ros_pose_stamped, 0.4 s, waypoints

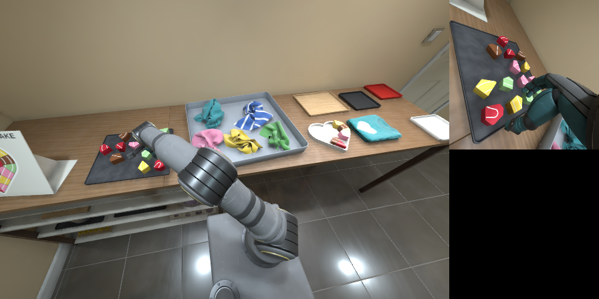R 471 397 144, 0 0 -100, 87 49 0, 60, tips 13 3 104, 18 75 105, 3 76 105. Base. Head -10 52. Camera 13 147 676, 61 -11 -79, -17 -98 0
pose: {position: {x: 0.4713, y: 0.3965, z: 0.1437}, orientation: {x: 0.503, y: 0.864, z: -0.001, w: 0.000}}
gripper: {position: 0.0602}
thumb: {thumb_x: 0.0125, thumb_y: 0.0029, thumb_z: 0.1044}
index: {index_x: 0.0178, index_y: 0.0754, index_z: 0.1052}
middle: {middle_x: 0.0030, middle_y: 0.0758, middle_z: 0.1053}
base: {forward: 0.0000, left: 0.0000, turn_left: 0.000}
head: {pan: -0.175, tilt: 0.907}

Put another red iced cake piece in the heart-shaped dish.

pose: {position: {x: 0.4750, y: 0.3985, z: 0.0365}, orientation: {x: 0.495, y: 0.869, z: -0.001, w: 0.001}}
gripper: {position: 0.0604}
thumb: {thumb_x: 0.0125, thumb_y: 0.0032, thumb_z: 0.1044}
index: {index_x: 0.0178, index_y: 0.0756, index_z: 0.1052}
middle: {middle_x: 0.0031, middle_y: 0.0752, middle_z: 0.1053}
